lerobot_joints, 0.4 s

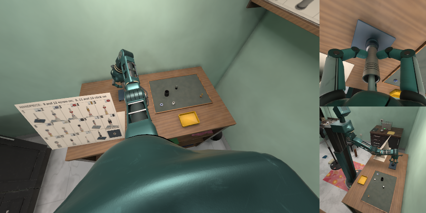R joints 5 59 47 40 -97 106, 669 23 907, 0 0 -100, -22 -98 0, 22, tips 0 -21 136, 16 9 135, -17 10 135. Torso joints 614. Base. Camera 98 -25 1493, 48 -19 -86, -36 -93 0
{"j1.pos": 4.5, "j2.pos": 58.8, "j3.pos": 47.1, "j4.pos": 39.8, "j5.pos": -97.0, "j6.pos": 106.1, "grip.pos": 15, "thumb_x.pos": 0.0, "thumb_y.pos": -21.0, "thumb_z.pos": 135.9, "index_x.pos": 15.9, "index_y.pos": 9.2, "index_z.pos": 135.2, "middle_x.pos": -16.6, "middle_y.pos": 9.6, "middle_z.pos": 135.5, "t1.pos": 613.7, "forward.pos": 0.0, "left.pos": 0.0, "turn_left.pos": 0.0}

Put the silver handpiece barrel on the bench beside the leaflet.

{"j1.pos": 4.5, "j2.pos": 62.9, "j3.pos": 38.5, "j4.pos": 40.5, "j5.pos": -99.6, "j6.pos": 96.1, "grip.pos": 4, "thumb_x.pos": 0.0, "thumb_y.pos": -9.5, "thumb_z.pos": 129.3, "index_x.pos": 1.5, "index_y.pos": 1.0, "index_z.pos": 125.1, "middle_x.pos": -2.8, "middle_y.pos": 1.4, "middle_z.pos": 125.3, "t1.pos": 613.8, "forward.pos": 0.0, "left.pos": 0.1, "turn_left.pos": 0.0}
